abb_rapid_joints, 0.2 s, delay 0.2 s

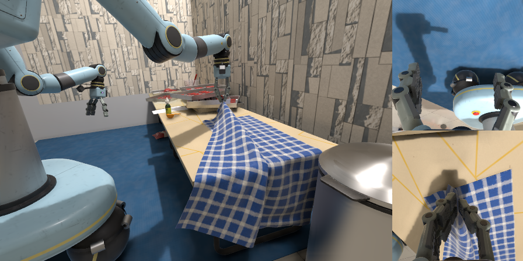R joints 58 16 59 13 -97 -33, 649 -382 423, 1 1 -100, 43 -90 0, 3. L joints 31 0 89 0 -114 0, 465 241 359, -24 0 -97, 0 -100 0, 104. Torso joints 90. Camera -158 -704 582, 82 47 -32, 48 -88 -7
T_ROB_R: MoveAbsJ [57.5,15.6,59.1,13.0,-96.5,-33.4], vmax, fine, tool0;
T_ROB_R: g_MoveTo 3.5;
T_ROB_L: MoveAbsJ [31.1,0.1,89.4,0.1,-113.7,0.0], vmax, fine, tool0;
T_ROB_L: g_MoveTo 104.0;
Set_torso [90.0];

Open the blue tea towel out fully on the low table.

T_ROB_R: g_MoveTo 6.0;
